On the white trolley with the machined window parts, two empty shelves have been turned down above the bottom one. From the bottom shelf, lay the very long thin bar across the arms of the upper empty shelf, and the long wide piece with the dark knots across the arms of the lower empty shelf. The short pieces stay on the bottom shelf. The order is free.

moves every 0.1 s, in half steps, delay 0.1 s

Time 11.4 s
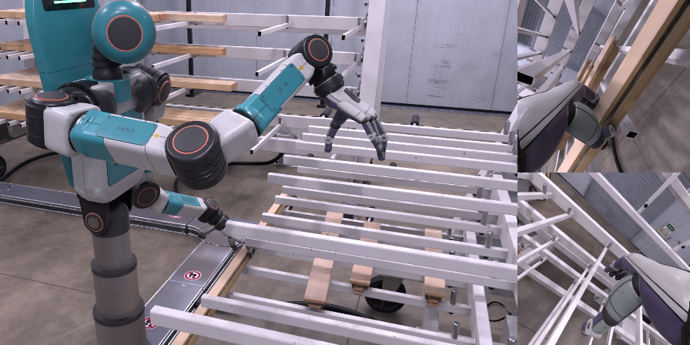C521 R551587508499600500595500468093t515490622i521603619m504605623r487605619l472601598e471577470 L491735662528594520411517543024t519472622i522431622m504433623r488435619l473434608e409654615

L500478498
Lt500458476r500505499l501501500
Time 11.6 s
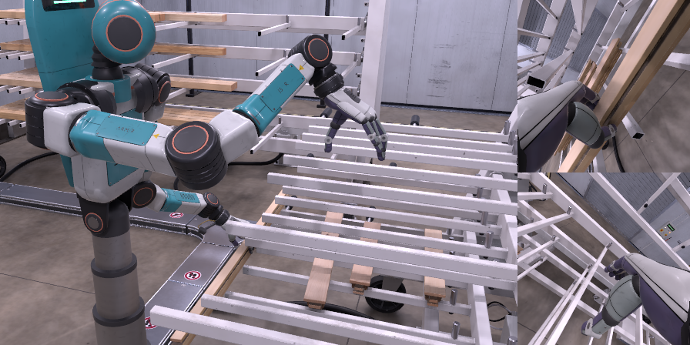C521 R551587508499600500595500468093t515490622i521603619m504605623r487605619l472601598e471577470 L491731662528594520411517543024t519472622i522431622m504433623r488435619l472434608e407654615

hold
hold
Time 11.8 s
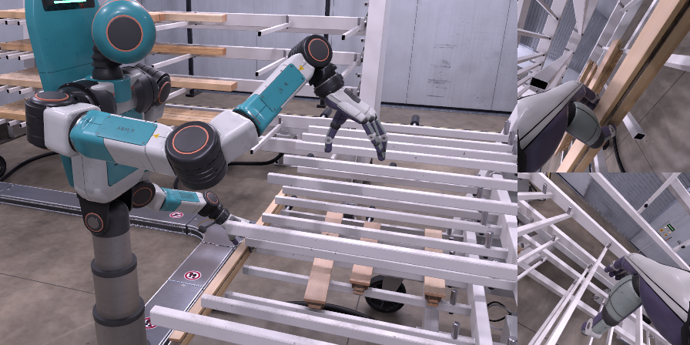C521 R551587508499600500595500468093t515490622i521603619m504605623r487605619l472601598e471577470 L491730662528594520411517543024t518472622i522431622m504433623r488435619l473434608e406653615

L493478502502500500500
L486458505501500502500
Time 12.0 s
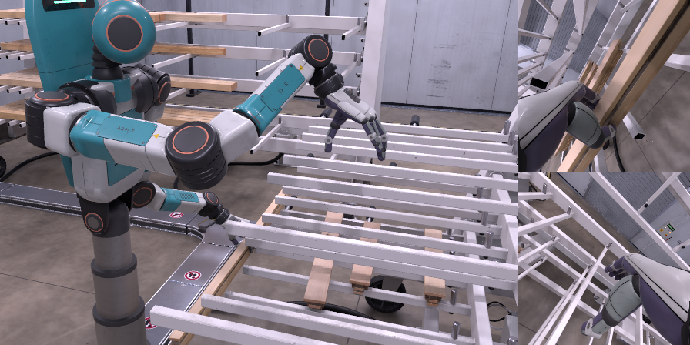C521 R551587508499600500595500468093t515490622i521603619m504605623r487605619l472601598e471577470 L491730662528594520411517543024t518472622i522431622m504433623r487435620l473434608e406653615

L484436508503500505500
L483420510504500507500
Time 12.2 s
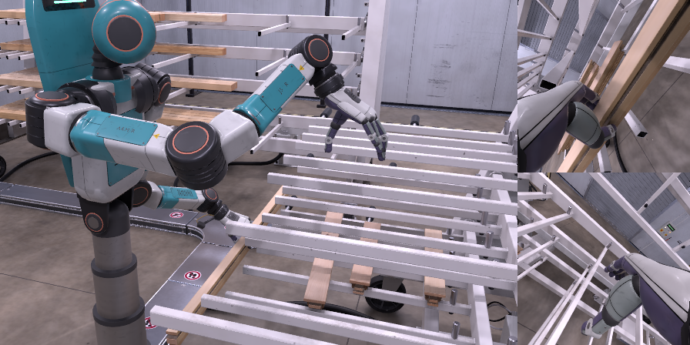C521 R551587508499600500595500468093t515490622i521603619m504605623r487605619l472601598e471577470 L490725663527594521411516543024t518472622i522431622m504433623r487435620l473434608e403653615

L484402513504500507500t499458476e464486503
L486392513504502507500
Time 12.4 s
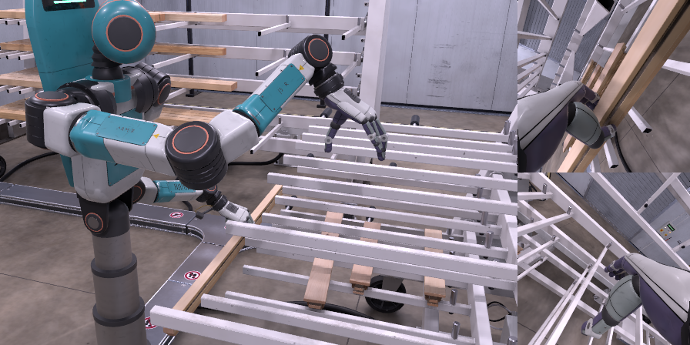C521 R551587508499600500595500468093t515490622i521603619m504605623r487605619l472601598e471577470 L488716664524594523411512544024t518472622i522431622m504433623r487435620l473434608e399651615

L494386515503502505500
L500386516503500505500
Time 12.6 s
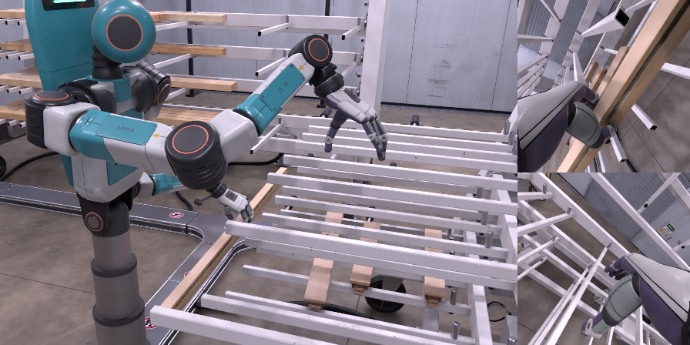C521 R551587508499600500595500468093t515490622i521603619m504605623r487605619l472601598e471577470 L487704665521595524411509544024t518472622i522431622m504433623r487435620l473434608e395650616

L508388510503500503500e495492528
L514390503503500503500
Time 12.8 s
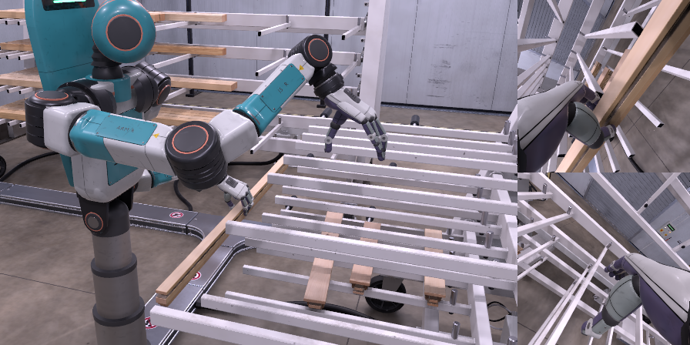C521 R551587508499600500595500468093t515490622i521603619m504605623r487605619l472601598e471577470 L487692667520595525411507544024t517472622i522432622m504433623r487435620l473433608e393648619

L516390500501500502500
L519390499e515494541
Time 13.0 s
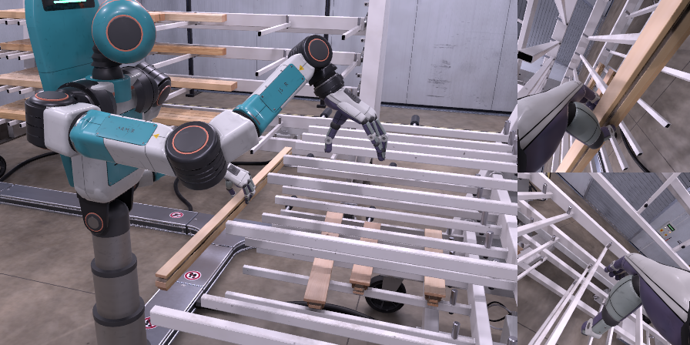C521 R551587508499600500595500468093t515490622i521603619m504605623r487605619l472601598e471577470 L489681667519595526410505544024t517472622i522432622m504433623r487434620l473433608e393647622

L523390498
L528388497t499459476l501502500
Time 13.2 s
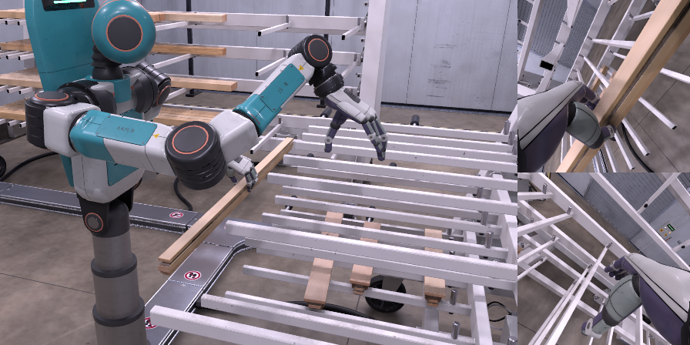C521 R551587508499600500595500468093t515490622i521603619m504605623r487605619l472601598e471577470 L491670667518595526411505544024t517472622i522431622m504433623r487434620l473433608e394647626

L528388495e540488555
L527390492
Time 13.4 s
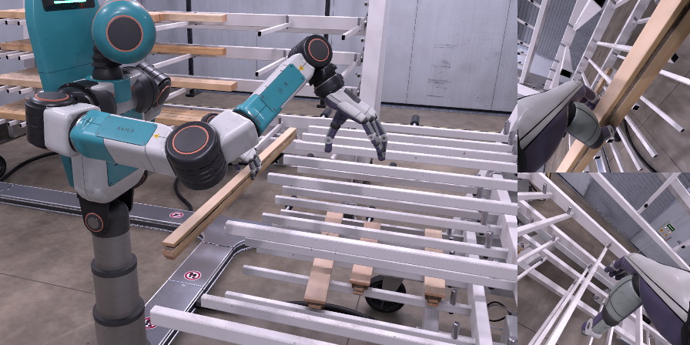C521 R551587508499600500595500468093t515490622i521603619m504605623r487605619l472601598e471577470 L494658667518595526410505544024t517472622i522431622m504433623r487434620l473433608e397646632

L532392489r501506498l501498500
L540394489
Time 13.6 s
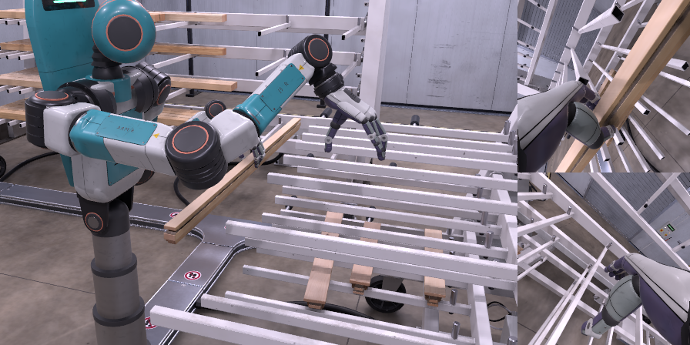C521 R551587508499600500595500468093t515490622i521603619m504605623r487605619l472601598e471577470 L497646666518595526411505544024t516472622i522432622m504433623r487434620l473433608e402644638

L548398489e582474568
L556404489t499459477r501507498l501498500
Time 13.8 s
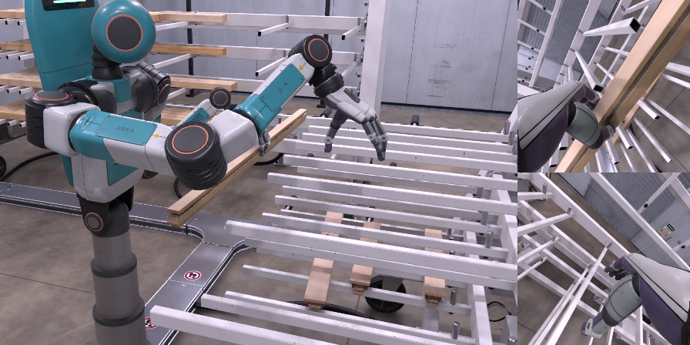C521 R551587508500600500595500468093t515490622i521603619m504605623r487605619l472601598e471577470 L502635665518595526411505544024t516472622i522431622m504432623r487434620l473431608e409641646

L567410486
L579416482
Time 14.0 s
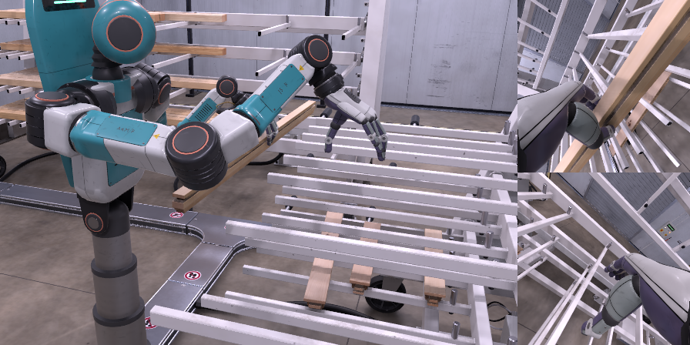C521 R551587508500600500595500468093t515490622i521603619m504605623r487605619l472601598e471577470 L509626664518595526411505544024t515472622i522432622m504432623r488433620l474430608e419638653

L590436479t501459477l499498500
L597458477
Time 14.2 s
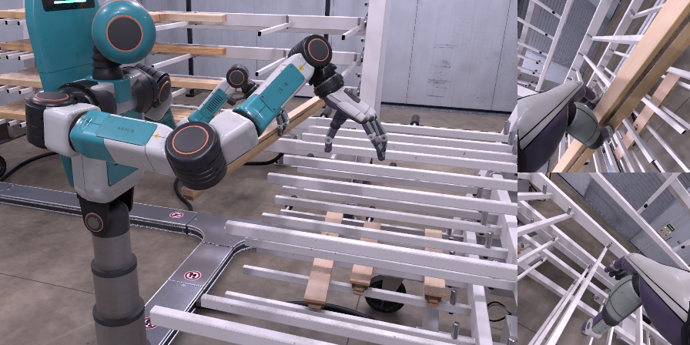C521 R551587508500600500595500468093t515490622i521603619m504605623r487605619l472601598e471577470 L518618662518595526411505544024t514472622i522432622m504432623r488433620l474429608e429632660

L599478473
L597492473
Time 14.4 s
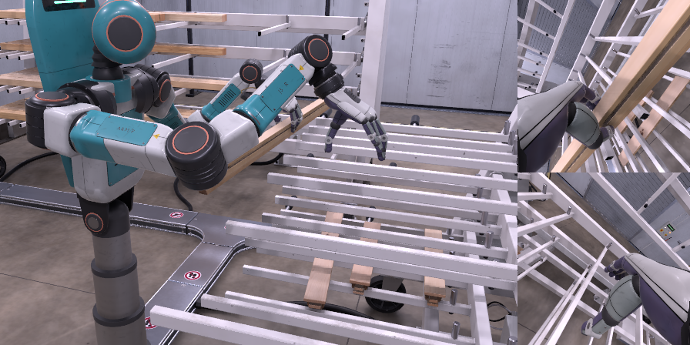C521 R551587508500600500595500468093t515490622i521603619m504605623r487605619l472601598e471577470 L529615659518595526411505544024t514472622i522432622m504432623r488432620l473428608e438627664

L584508476500500498500
L567522478e539490493
